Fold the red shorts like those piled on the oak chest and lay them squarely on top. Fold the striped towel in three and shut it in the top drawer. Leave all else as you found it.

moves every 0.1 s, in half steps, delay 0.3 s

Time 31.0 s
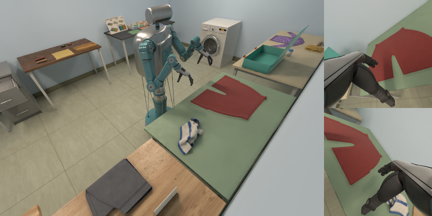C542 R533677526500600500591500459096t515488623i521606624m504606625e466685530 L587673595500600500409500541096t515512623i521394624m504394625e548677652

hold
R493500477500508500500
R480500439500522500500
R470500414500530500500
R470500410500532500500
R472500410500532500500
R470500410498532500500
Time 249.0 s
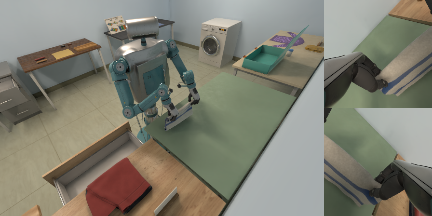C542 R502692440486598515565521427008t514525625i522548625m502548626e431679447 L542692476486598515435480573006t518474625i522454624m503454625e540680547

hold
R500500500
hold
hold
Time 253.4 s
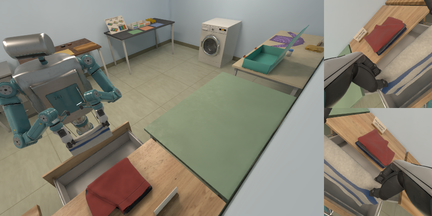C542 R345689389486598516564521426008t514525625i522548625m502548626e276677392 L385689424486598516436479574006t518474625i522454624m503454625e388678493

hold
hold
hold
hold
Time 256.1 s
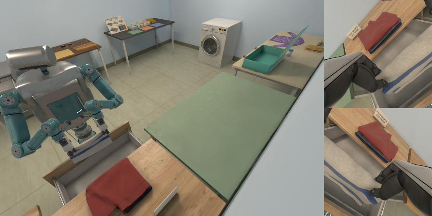C542 R343708387486598516564521426008t514525625i522548625m502548626e272692384 L383708422486598516436479574006t518474625i522454624m503454625e392693492

R500540500e503534479 L500540500e521534495
R500538500e505534478 L500540500e523534495
R500538500e505534478 L500538500e523532493
R500530500e509532477 L500530500500500500500e522532489
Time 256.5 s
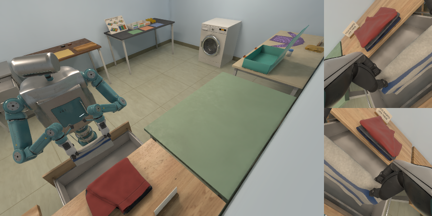C542 R343717387486598516564521427008t514525625i522548625m502548626e272700380 L383717422485598516436479574006t518474625i522454624m503454625e397701492

R498516500e510520481 L500516500e516520488
L500504500
R500498502
hold
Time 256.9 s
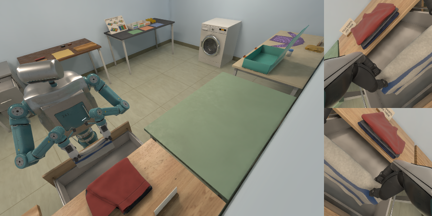C542 R343723387486598516564521426008t514525625i522548625m502548626e274706375 L383723422486598516436479574006t518474625i522454624m503454625e402707490

hold
hold
R500500500498500500500
hold
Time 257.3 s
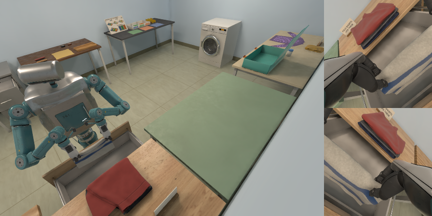C542 R343723387486598516564521427008t514525625i522548625m502548626e274706375 L383723422486598516436479574006t518474625i522454624m503454625e402707490

R500500500
R498504500 L500504502
R496524501e483498496 L497522505
R495544503e471494490 L495542505
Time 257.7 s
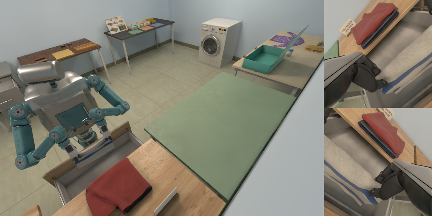C542 R343723387486598515564521426008t514525625i522548625m502548626e274706375 L383723422486598516436479574006t518474625i522454624m503454625e402707490

R495554503e469500497 L495552505500498500500
R495554505502498500500 L495554507
R495554505 L495554507
R493554506 L494552508502500500500
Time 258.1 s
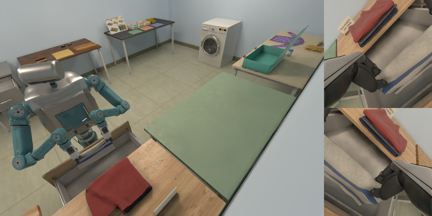C542 R342730388486598515564521426008t514525625i522548625m502548626e269706374 L382731423486598516436479573006t518474625i522454624m503454625e400709494

R493554504500500502500 L493552506
R495552505 L493554506500498500500
R495554505 L495554507
R493554506 L495552507t501464487
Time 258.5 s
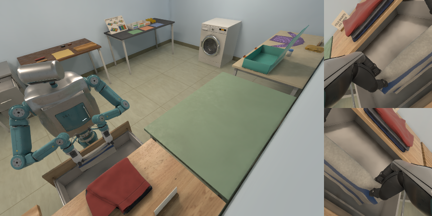C542 R341742389485598516565522427008t514525626i522548625m502548626e264708377 L381742425486598517435478573006t518474625i522454624m503454625e398712499

R493554506500498500500 L495552505
R495550503 L493548506500498500500
R496530501 L495532505e497502507
R498510500
